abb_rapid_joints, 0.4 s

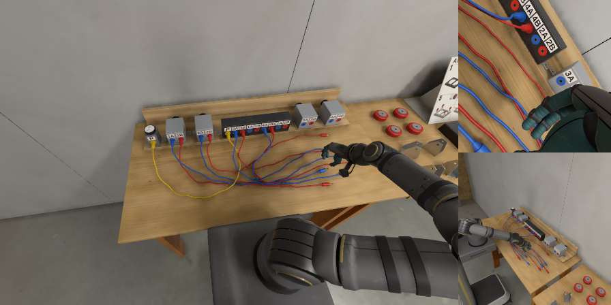R joints 119 56 73 119 -41 25 -44, 356 -282 927, 5 -10 -99, 98 20 2, 22, tips 13 22 104, 20 57 105, 5 57 105. Torso joints 591. Base. Head -9 55. Camera 10 147 1553, 57 -9 -82, -15 -99 0
MoveAbsJ [119.1,55.6,72.6,119.3,-41.1,24.7,-43.9], vmax, fine, tool0;
g_MoveTo 22.5;
Set_thumb [12.7,21.7,104.5];
Set_index [20.1,56.5,105.4];
Set_middle [5.2,57.0,104.9];
Set_torso [591.3];
Set_base [0.0,0.0,0.0];
Set_head [-8.6,54.9];

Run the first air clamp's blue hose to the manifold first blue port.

MoveAbsJ [116.3,57.7,66.2,119.5,-43.8,19.7,-44.5], vmax, fine, tool0;
g_MoveTo 22.4;
Set_thumb [12.6,21.8,104.5];
Set_index [20.2,56.8,104.7];
Set_middle [5.1,57.7,104.9];
Set_base [0.0,0.1,0.0];
